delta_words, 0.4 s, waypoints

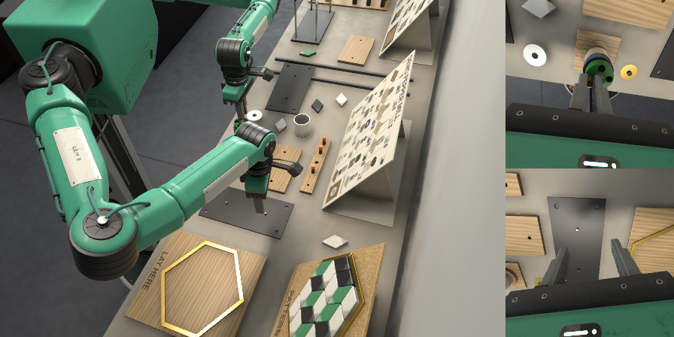R -57 845 607, 0 100 0, -17 0 -99, 60. L -111 825 908, 0 100 0, -38 0 -93, 9. Base. Camera 975, -7 77 64, 100 10 0

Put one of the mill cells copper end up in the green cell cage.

R right 0 L down 1 near 1 tipaway 0 open 15 B500500500
